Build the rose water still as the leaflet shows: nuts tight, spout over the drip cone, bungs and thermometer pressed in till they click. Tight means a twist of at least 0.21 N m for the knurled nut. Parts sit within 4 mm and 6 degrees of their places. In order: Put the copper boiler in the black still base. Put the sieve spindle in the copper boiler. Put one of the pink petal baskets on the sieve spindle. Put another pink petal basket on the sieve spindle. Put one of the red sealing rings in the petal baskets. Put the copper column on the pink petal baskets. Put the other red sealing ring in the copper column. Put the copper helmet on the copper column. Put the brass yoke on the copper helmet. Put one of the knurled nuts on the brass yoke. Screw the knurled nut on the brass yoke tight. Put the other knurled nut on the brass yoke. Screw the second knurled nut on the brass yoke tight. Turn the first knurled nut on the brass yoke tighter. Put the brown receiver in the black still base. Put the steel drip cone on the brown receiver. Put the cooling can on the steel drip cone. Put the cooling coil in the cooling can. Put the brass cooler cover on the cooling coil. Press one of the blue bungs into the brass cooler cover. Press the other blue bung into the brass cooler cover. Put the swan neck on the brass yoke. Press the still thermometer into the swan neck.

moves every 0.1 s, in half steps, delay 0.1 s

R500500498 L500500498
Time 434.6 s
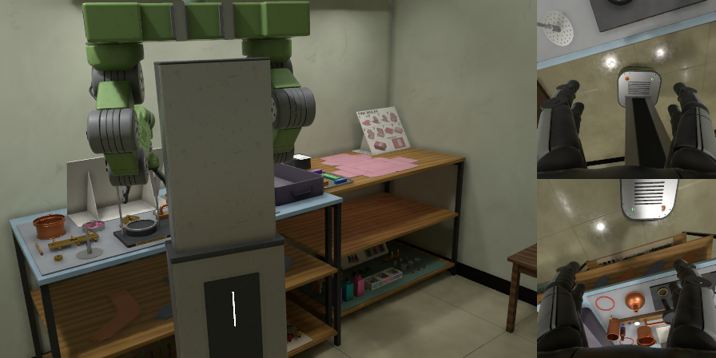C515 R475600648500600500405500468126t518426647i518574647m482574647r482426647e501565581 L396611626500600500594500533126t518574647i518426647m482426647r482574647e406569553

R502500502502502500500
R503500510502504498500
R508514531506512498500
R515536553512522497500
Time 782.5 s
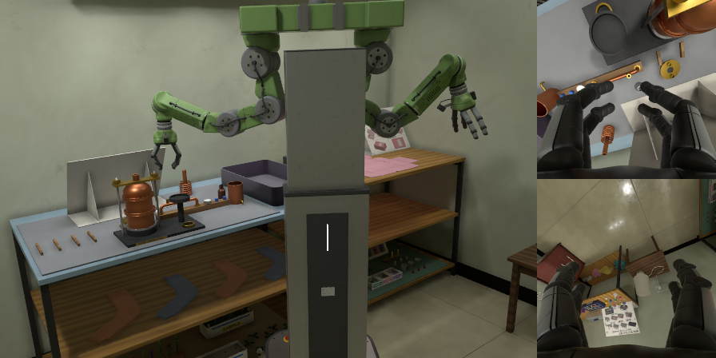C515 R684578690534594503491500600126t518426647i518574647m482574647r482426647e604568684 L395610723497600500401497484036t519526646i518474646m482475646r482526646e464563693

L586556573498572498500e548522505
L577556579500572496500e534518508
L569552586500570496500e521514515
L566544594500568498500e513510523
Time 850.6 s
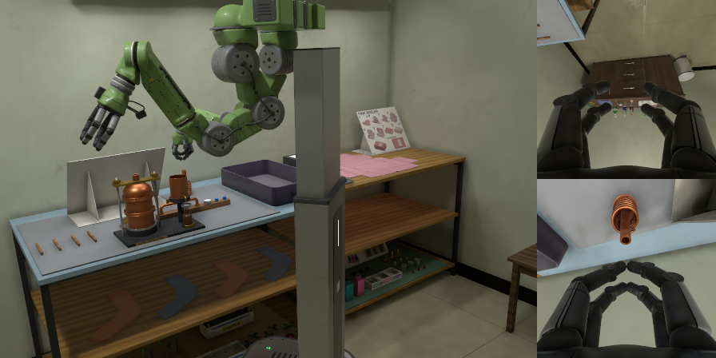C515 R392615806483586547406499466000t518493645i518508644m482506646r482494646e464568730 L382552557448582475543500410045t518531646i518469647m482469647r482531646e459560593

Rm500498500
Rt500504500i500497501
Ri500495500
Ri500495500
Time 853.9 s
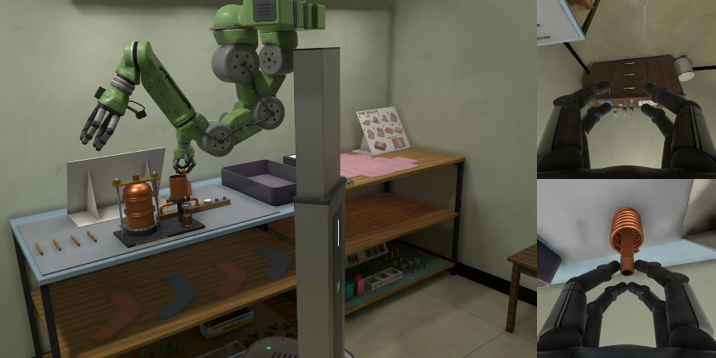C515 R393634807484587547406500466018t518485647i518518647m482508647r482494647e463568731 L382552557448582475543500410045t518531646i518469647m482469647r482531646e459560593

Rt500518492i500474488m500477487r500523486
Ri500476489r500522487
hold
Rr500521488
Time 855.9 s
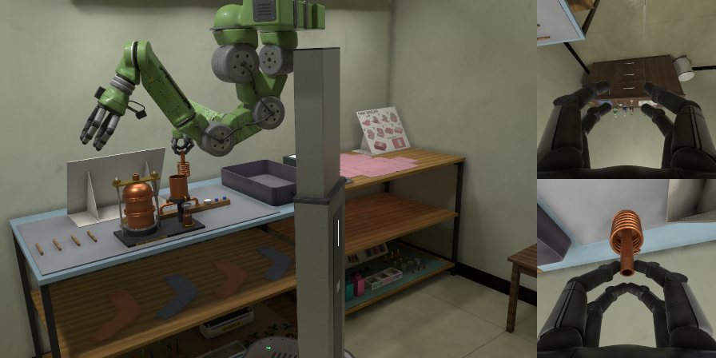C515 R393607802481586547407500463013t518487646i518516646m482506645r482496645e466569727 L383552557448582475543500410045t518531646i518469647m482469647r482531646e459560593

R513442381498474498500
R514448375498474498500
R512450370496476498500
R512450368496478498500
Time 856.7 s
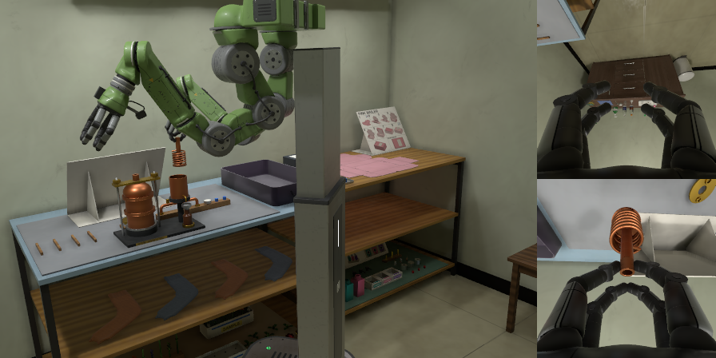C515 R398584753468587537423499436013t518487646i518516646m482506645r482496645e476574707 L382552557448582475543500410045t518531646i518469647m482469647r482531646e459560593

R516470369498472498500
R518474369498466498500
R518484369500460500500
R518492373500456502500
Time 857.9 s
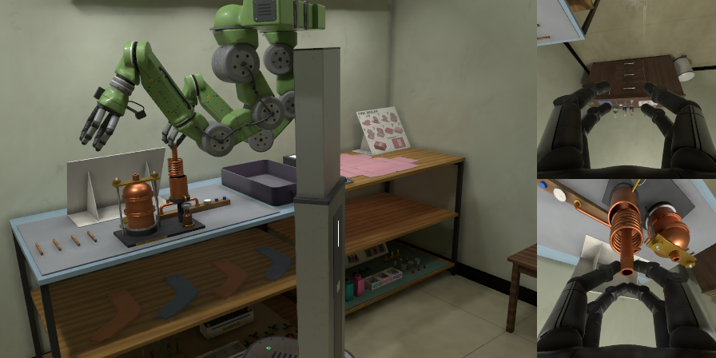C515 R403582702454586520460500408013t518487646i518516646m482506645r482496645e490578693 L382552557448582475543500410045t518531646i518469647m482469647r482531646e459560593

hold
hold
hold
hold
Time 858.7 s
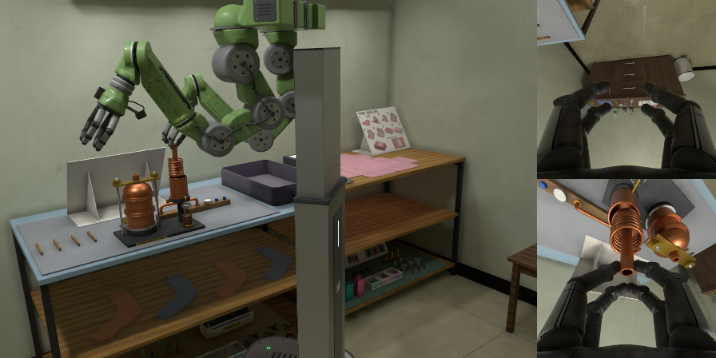C515 R403582702454586520461500408013t518487646i518516646m482506645r482496645e490578693 L382552557448582475543500410045t518531646i518469647m482469647r482531646e459560593

hold
hold
R504500502
R504502502502500498500
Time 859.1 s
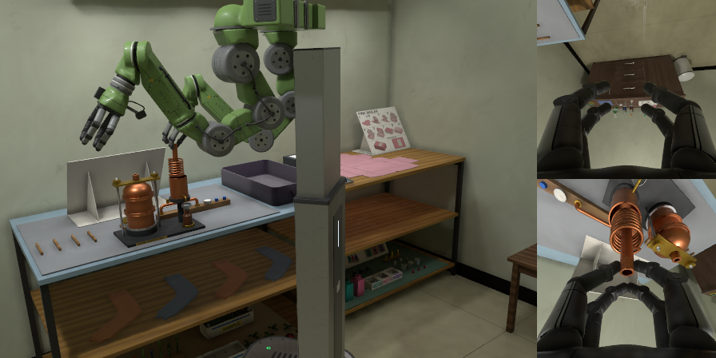C515 R403582702454586520460500408013t518487646i518516646m482506645r482496645e490579693 L382552557448582475543500410045t518531646i518469647m482469647r482531646e459560593

hold
hold
hold
hold
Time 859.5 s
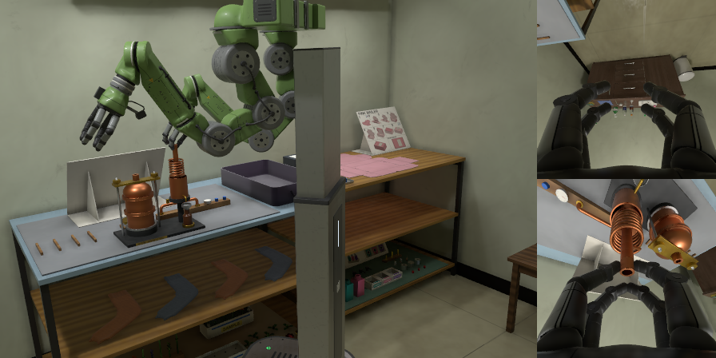C515 R403583703455587521460501408013t518487646i518516646m482506645r482496645e490579693 L382552557448582475543500410045t518531646i518469647m482469647r482531646e459560593

hold
R504498502
R506500502498500500500
R506502502
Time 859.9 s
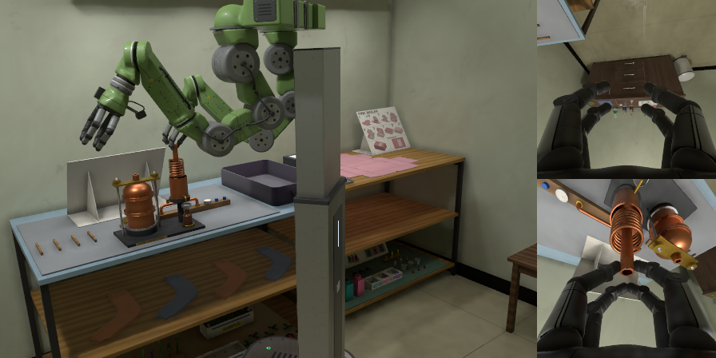C515 R403583703455587521461501408013t518487646i518516646m482506645r482496645e490579693 L382552557448582475543500410045t518531646i518469647m482469647r482531646e459560593

R504506502
R504508502
R504508500
R504504500
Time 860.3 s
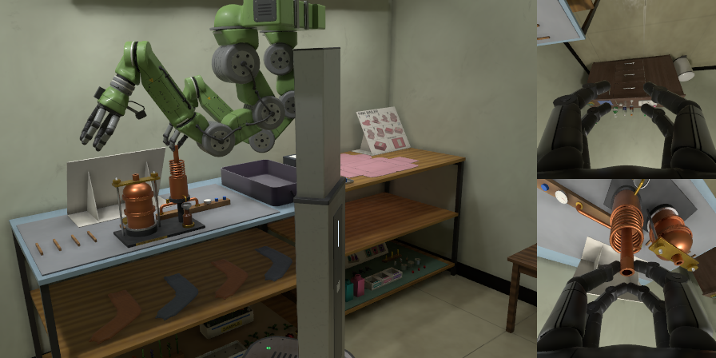C515 R404584703455587520461501408013t518487646i518516646m482506645r482496645e491579693 L382552557448582475543500410045t518531646i518469647m482469647r482531646e459560593

hold
hold
R504516500
R504534500
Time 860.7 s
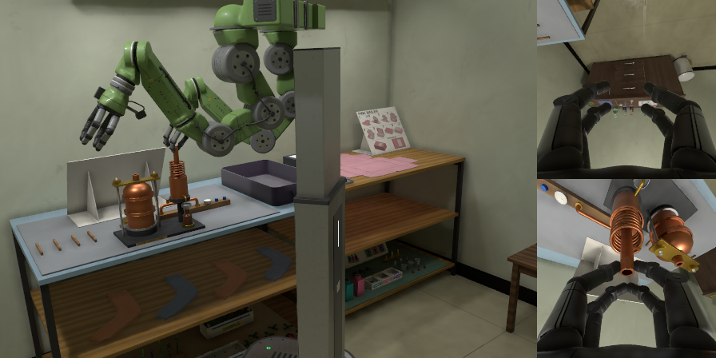C515 R404585703455587520461501408013t518487646i518516646m482506645r482496645e491580693 L382552557448582475543500410045t518531646i518469647m482469647r482531646e459560593

R502548500
R502550500
R502554500
R504552502
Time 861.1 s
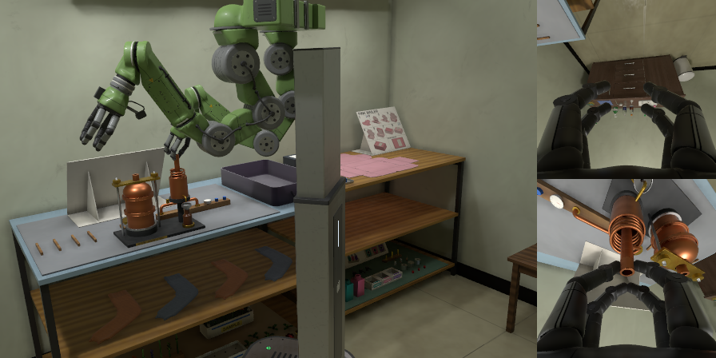C515 R404594703455587520460501408013t518487646i518516646m482506645r482496645e495583694 L382552557448582475543500410045t518531646i518469647m482469647r482531646e459560593

R504550500
R502542500
R502526500
hold
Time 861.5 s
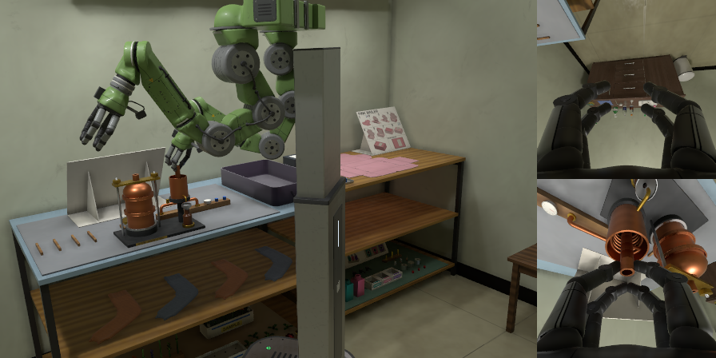C515 R404605703455587520460501408013t518487646i518516646m482506645r482496645e500586694 L382552557448582475543500410045t518531646i518469647m482469647r482531646e459560593

hold
hold
R502498500
hold
hold
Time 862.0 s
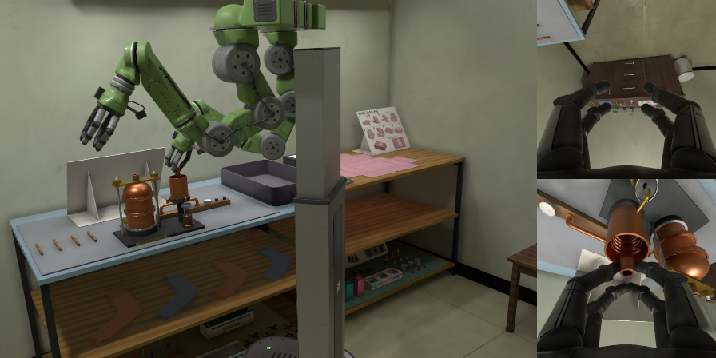C515 R404606703455587520460501408013t518487646i518516646m482506645r482496645e500587694 L382552557448582475543500410045t518531646i518469647m482469647r482531646e459560593

Ri499478490
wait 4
Rt501515493i499479491m500480489r500520489
R502500500t500508497i500489496m500490495r500510495
Rt499500500i500500501m500499500r500500501
R504500500t500499500i500501500m500501500r500499500
Rt500498500i500502500m500501500r500499500
Ri500502499m500502499r500498499
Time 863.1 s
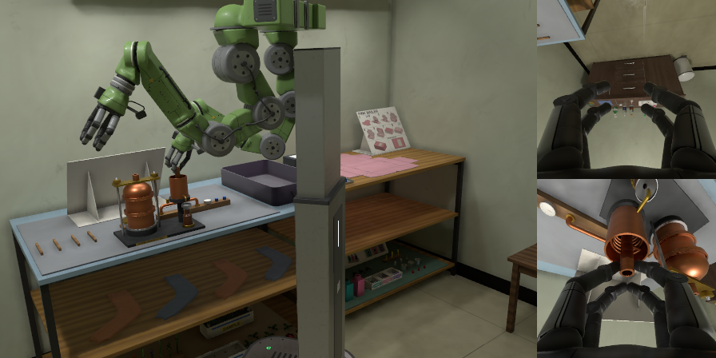C515 R404606703455587520461501408017t518485646i518518647m482508646r482494646e500586694 L382552557448582475543500410045t518531646i518469647m482469647r482531646e459560593

R502500502t500497499i500503499m500503499r500497499
R502500502t500491500i500509500m500513500r500486500
R502496502t500486500i500514500m500519501r500479501
R500480500t500482501i500518501m500523502r500476502
R500462500t500482500i500519500m500522501r500477501
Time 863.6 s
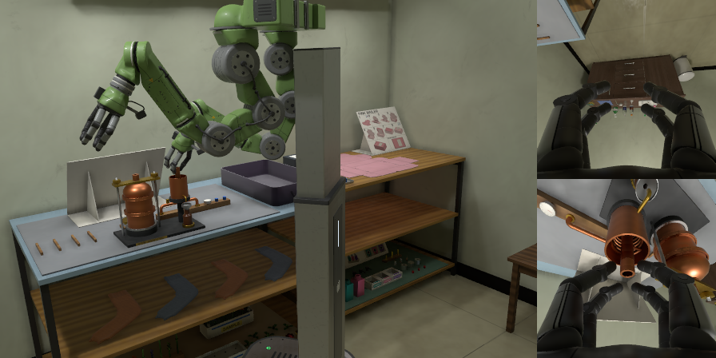C515 R404606703455587520461501408033t518476646i518525646m482518645r482483646e500587694 L382552557448582475543500410045t518531646i518469647m482469647r482531646e459560593

R498452506500496496500t501481500i500519500m500521500r500479500
R495452520502492492500t501483500i500518500m500520500r500480500
R483464545505482484500t500490500i500512500
R474484569505470476500i500505500
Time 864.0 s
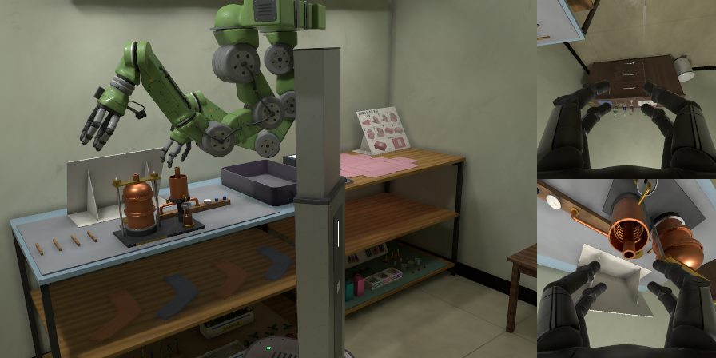C515 R403597705456588519463502407078t519453647i518548647m482543647r482457647e495584694 L382552557448582475543500410045t518531646i518469647m482469647r482531646e459560593

R469510588504454466500t500499500i500499500
R468536600503444458500
R472556601501440456500
R474572593498440460500
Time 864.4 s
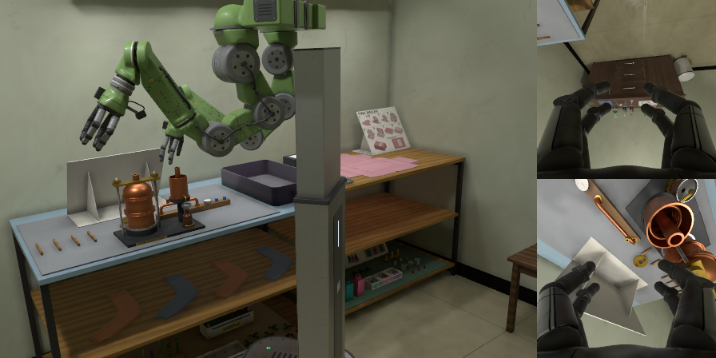C515 R396599721473596512493510401087t518449647i518552647m482551647r482449647e480577700 L382552557448582475543500410045t518531646i518469647m482469647r482531646e459560593

R483590581496446466500
R488606567494454472500
R493610542495468484500
R497604518498484494500
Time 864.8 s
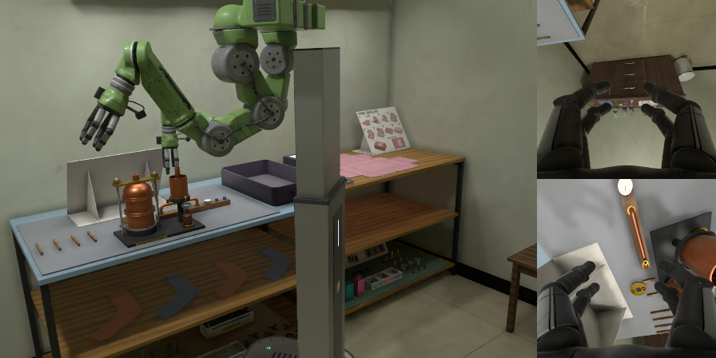C515 R392617738497600502533503406086t519449647i518551647m482551647r482449647e465570711 L382552557448582475543500410045t518531646i518469647m482469647r482531646e459560593

R500586504
R500560500502498502500
R502530498
R502510498
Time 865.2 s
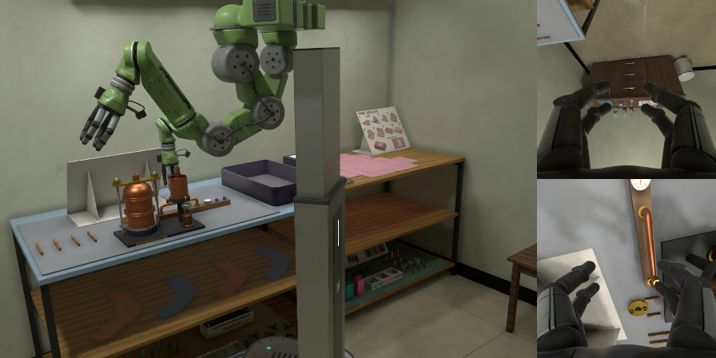C515 R392635741501600500540500408086t519449647i518551647m482551647r482449647e463571713 L382552557448582475543500410045t518531646i518469647m482469647r482531646e459560593

R502502498
hold
hold
hold
B502503500
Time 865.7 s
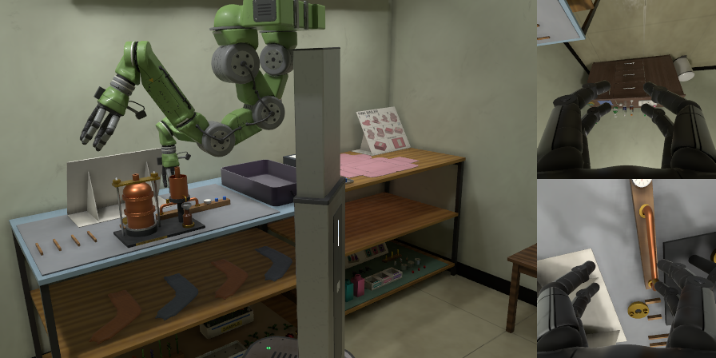C515 R392636741500600501541501409086t519449647i518551647m482551647r482449647e464572712 L382552557448582475543500410045t518531646i518469647m482469647r482531646e459560593

B508511500
B516523500
B523535500
B529545500
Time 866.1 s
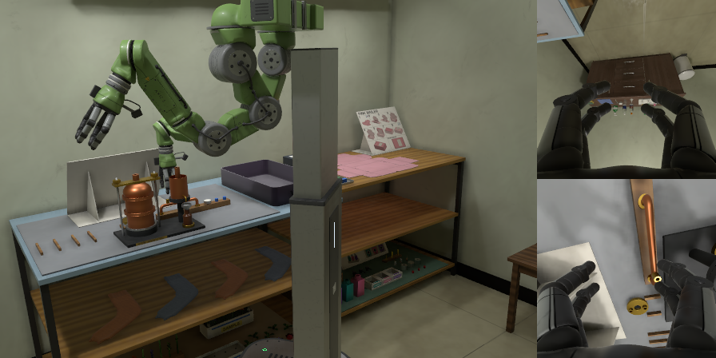C515 R387636737499600500540500409086t519449647i518551647m482551647r482449647e459572709 L378550554448581475543499410045t518531646i518469647m482469647r482531646e455560590

B534551500
B536553500
B534551500
B530546500
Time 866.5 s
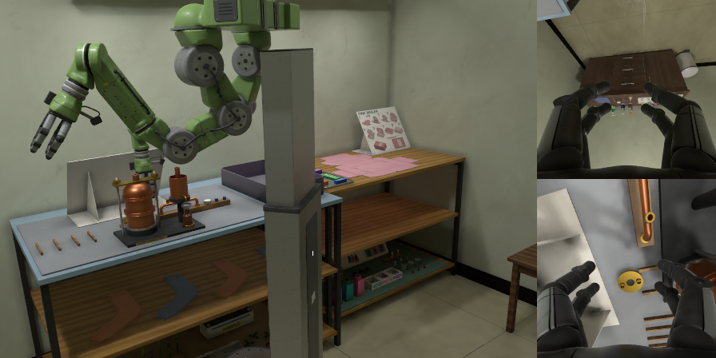C515 R365637721500600501541501409086t519449647i518551647m482551647r482449647e440572695 L355552537449582475543500410045t518531646i518469647m482469647r482531646e435560576

B525538500
B518527500
B510515500
hold
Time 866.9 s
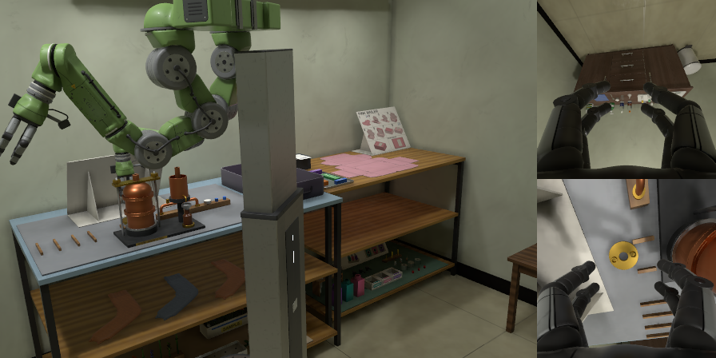C515 R351636711500600501540501409086t519449647i518551647m482551647r482449647e425572683 L342552527449582475543500410045t518531646i518469647m482469647r482531646e421560564

hold
hold
hold
hold
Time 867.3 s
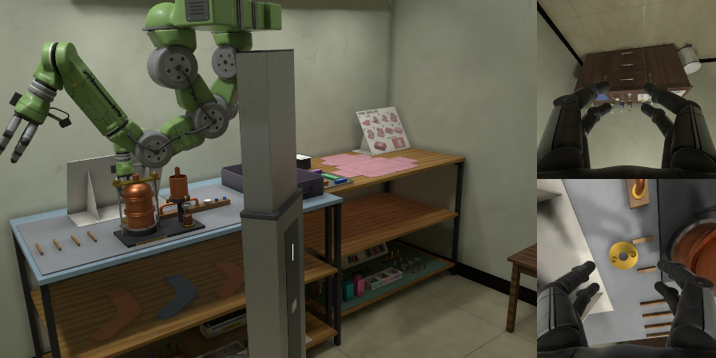C515 R352636711500600500540501409086t519449647i518551647m482551647r482449647e424572682 L343551528448582475543500410045t518531646i518469647m482469647r482531646e419560563

hold
hold
hold
hold
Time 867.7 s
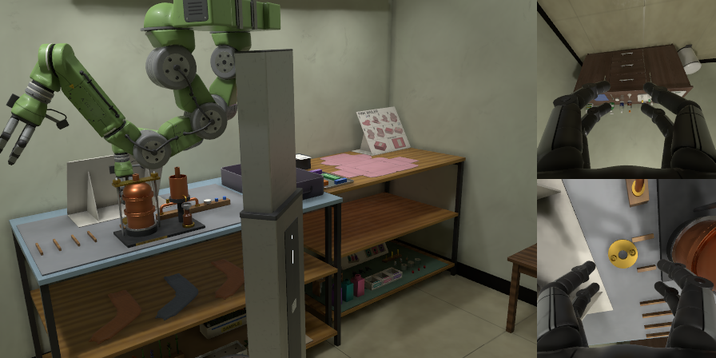C515 R351637710500600501541501409086t519449647i518551647m482551647r482449647e424572682 L342552527449582475543500410045t518531646i518469647m482469647r482531646e419560563

hold
R502512508
R499528512500502500500
R497548512
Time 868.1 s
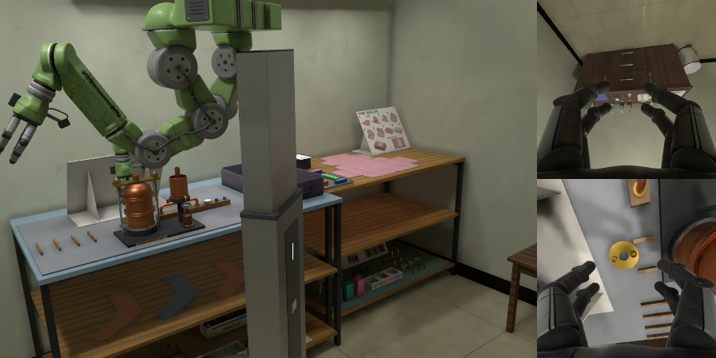C515 R351638712500600501540501409086t519449647i518551647m482551647r482449647e423572683 L343551527448582475543500410045t518531646i518469647m482469647r482531646e419560563

R499560510
R502556506
R506542502500500502500
R506522500
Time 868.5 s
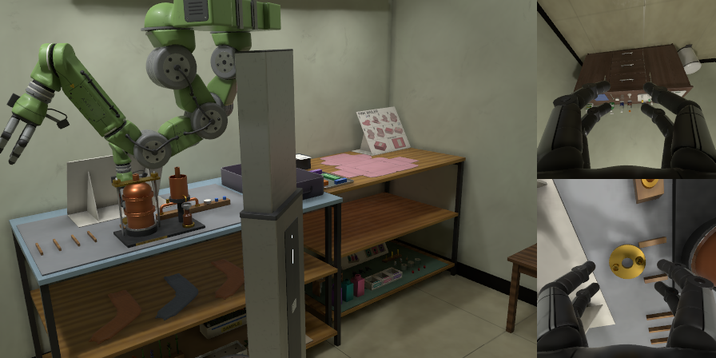C515 R351649713500600500540500408086t519449647i518551647m482551647r482449647e421572684 L342552527448582475543500410045t518531646i518469647m482469647r482531646e419560563

hold
hold
hold
hold
hold
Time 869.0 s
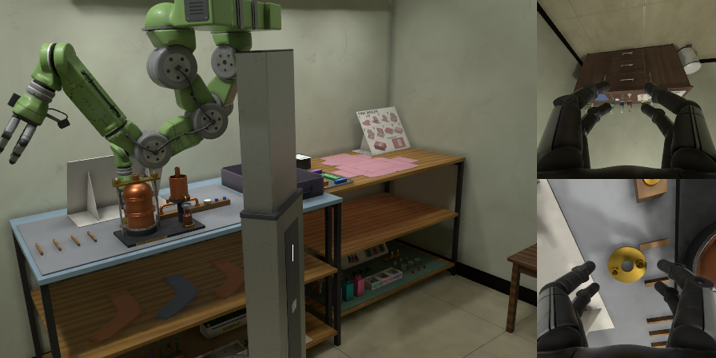C515 R351651713500600500540500408086t519449647i518551647m482551647r482449647e421572684 L343552527448582475543500410045t518531646i518469647m482469647r482531646e419560563

hold
R502498498
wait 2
R502498500
hold
R502502500
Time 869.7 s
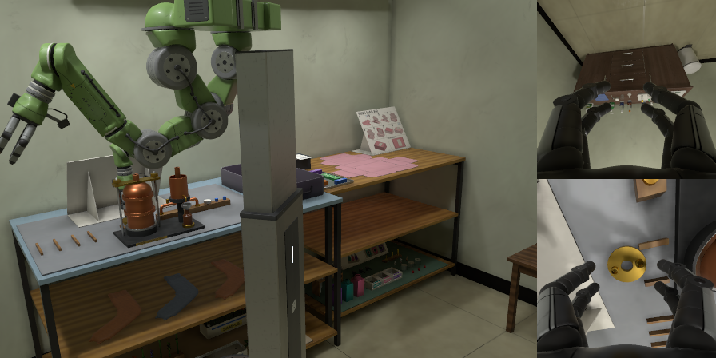C515 R351651713500600500540500408086t519449647i518551647m482551647r482449647e421572684 L342552527448582475543500410045t518531646i518469647m482469647r482531646e419560563

R506518500
R508534500
R508544500
R504540500
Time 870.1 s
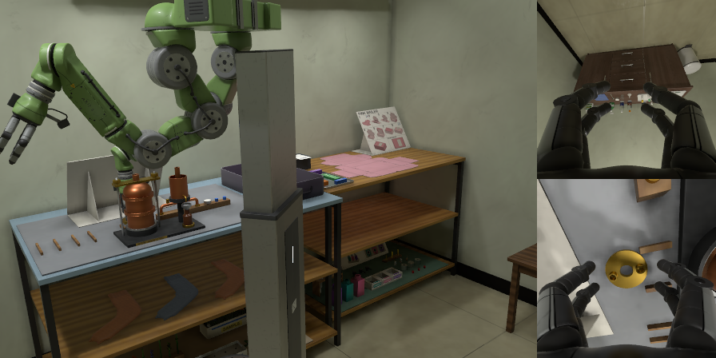C515 R352656713500600500540500408086t519449647i518551647m482551647r482449647e421572685 L342552527448582475543500410045t518531646i518469647m482469647r482531646e419560563

R502526498
hold
hold
hold
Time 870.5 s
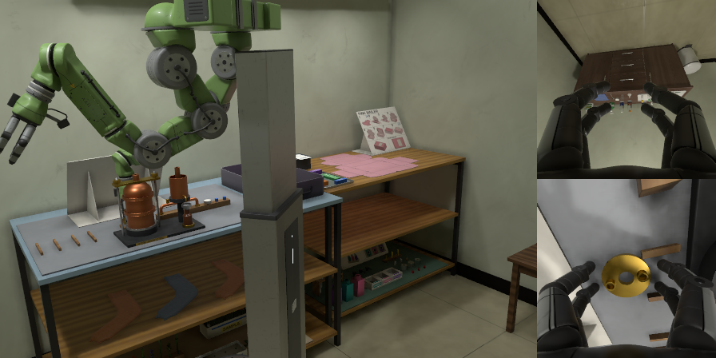C515 R352661713500600500540500408086t519449647i518551647m482551647r482449647e419571685 L342552527448582475543500410045t518531646i518469647m482469647r482531646e419560563

R502500500t500504500i500497500m500497500r500502500
R500500500t500509500i500492500m500492500r500507500
Rt500512500i500488500m500488500r500511500
R500498498500502500500i500488500m500488500r500511500
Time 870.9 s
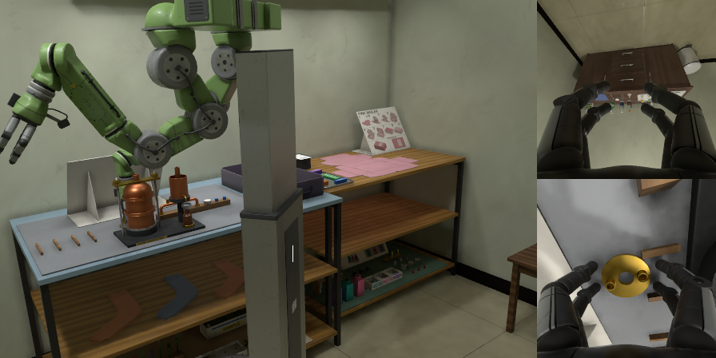C515 R352661713500600500540500408076t519455647i518547647m482547647r482453647e419571685 L343552527448582475543500410045t518531646i518469647m482469647r482531646e419560563

Rt500505500i500488500m500488500r500511500
Rt500503500i500495500m500495500r500510500
Rt500504500i500499500m500495500r500505500
Rt500502499i500496499r500504499
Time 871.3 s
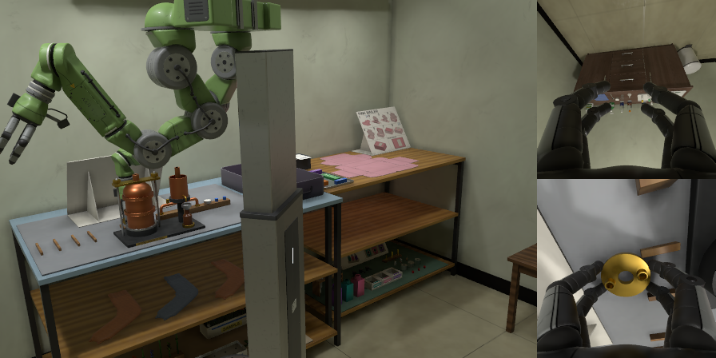C515 R352661713500600500539500408060t519461647i518537647m482536647r482463647e419571685 L342552527448582475543500410045t518531646i518469647m482469647r482531646e419560563

Rt500507499i500487498m500488498r500511498
Rt500511498i500479496m500481496r500518496
Rt500513498i500479496m500480495r500520496
R502498500500498500500
R504498502i500481496m500482496
hold
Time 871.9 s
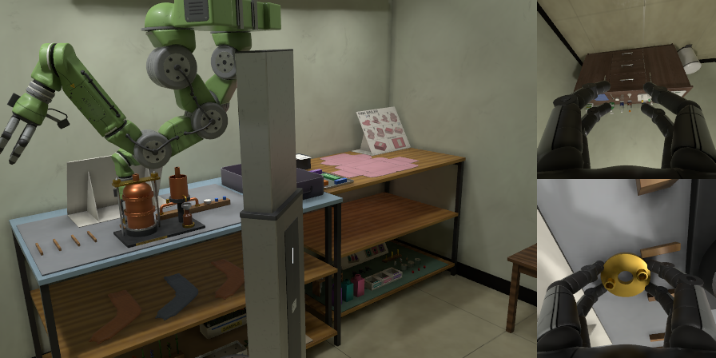C515 R352661713500600500540500408056t519463646i518535646m482534646r482463647e419571685 L342552527448582475543500410045t518531646i518469647m482469647r482531646e419560563

hold
hold
R502482500
R502464500
R502436500
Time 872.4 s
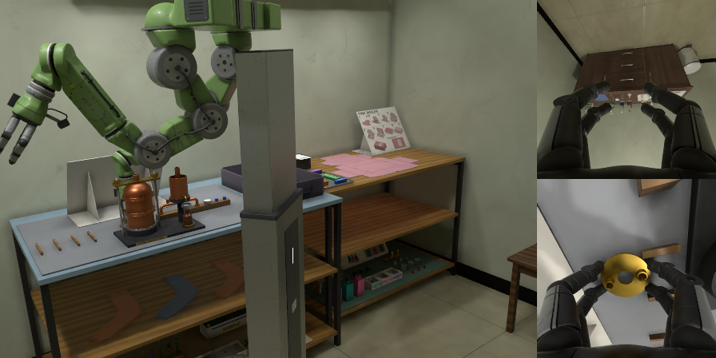C515 R352660713500600500540500408056t519463646i518535646m482534646r482463647e419571685 L342552527448582475543500410045t518531646i518469647m482469647r482531646e419560563

R504414500
R504398500
R504402498
R502422498
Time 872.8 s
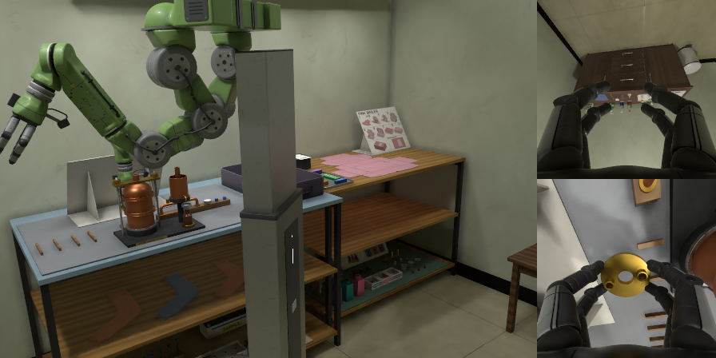C515 R352644713499600500540501408056t519463646i518535646m482534646r482463647e424573684 L342552527448582475543500410045t518531646i518469647m482469647r482531646e419560563

R500448500
R498474500
R500490500
hold
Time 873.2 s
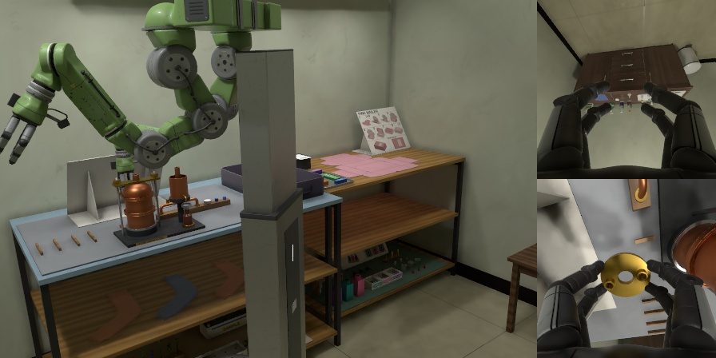C515 R352633713500600500540501408056t519463646i518535646m482534646r482463647e424571683 L342552527448582475543500410045t518531646i518469647m482469647r482531646e419560563

hold
hold
B497495500
B491486500
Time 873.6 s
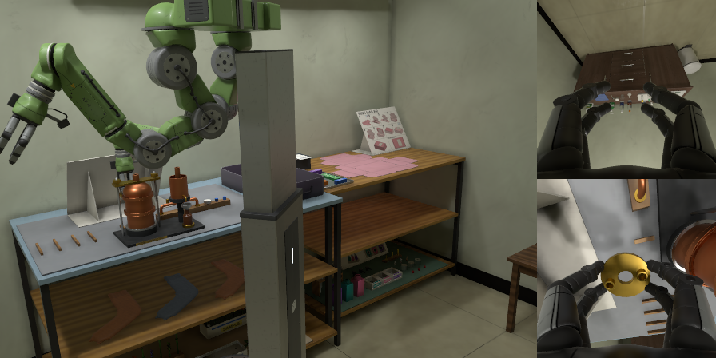C515 R352633713500600500540500408056t519463646i518535646m482534646r482463647e423571683 L342552527448582475543500410045t518531646i518469647m482469647r482531646e419560563

B483476500
B476467499
B470458498
B466451498
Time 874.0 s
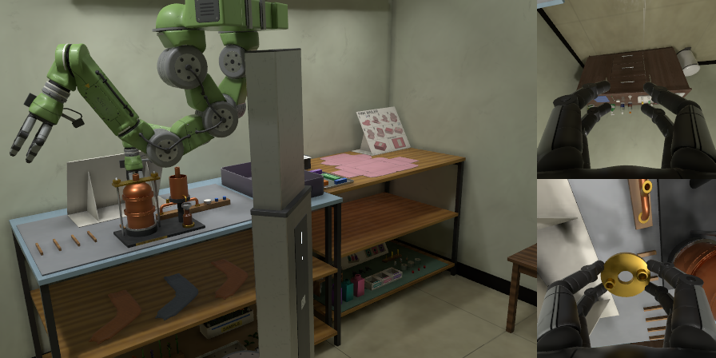C515 R362633720500600501540500408056t519463646i518535646m482534646r482463647e432571690 L352552534449582475543500410045t518531646i518469647m482469647r482531646e428560569

B463447499
B461445499
R498500498 B461444499
B462445499
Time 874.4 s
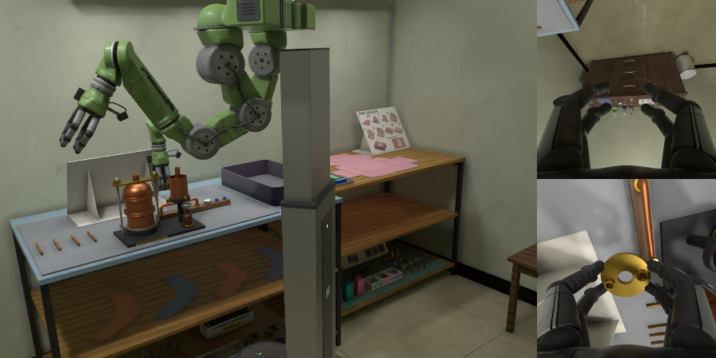C515 R385633737500600500539500408056t519463646i518535646m482534646r482463647e454571705 L375551551448582475543500409045t518531646i518469647m482469647r482531646e449560584

B464448499
B467454498
B472461498
B478469499
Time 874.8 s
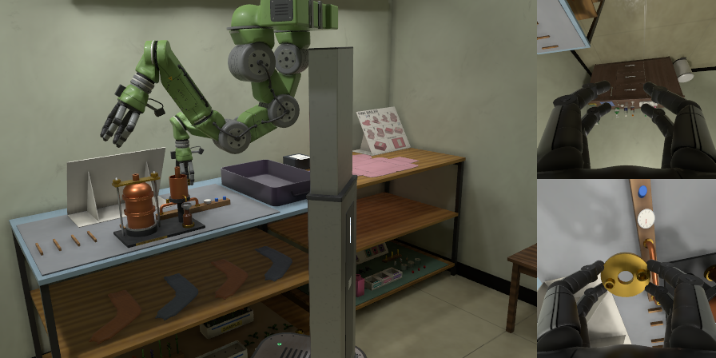C515 R407633752500600500539500408056t519463646i518535646m482534646r482463647e475571720 L395551566448582475542500409045t518531646i518469647m482469647r482531646e470560600

B485478500
B492488500
hold
hold
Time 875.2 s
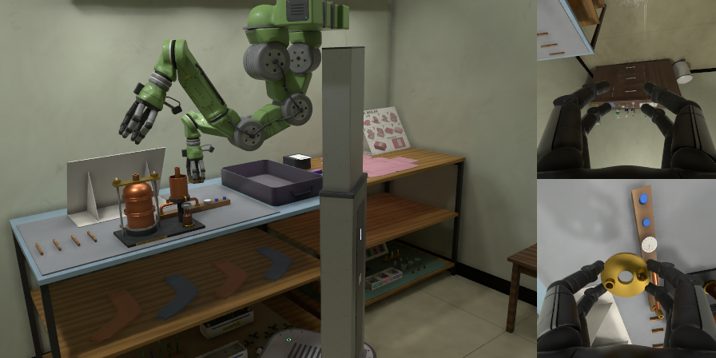C515 R415633758500600500539500408056t519463646i518535646m482534646r482463647e485571727 L404551572448582475542500409045t518531646i518469647m482469647r482531646e479560607

hold
hold
hold
hold
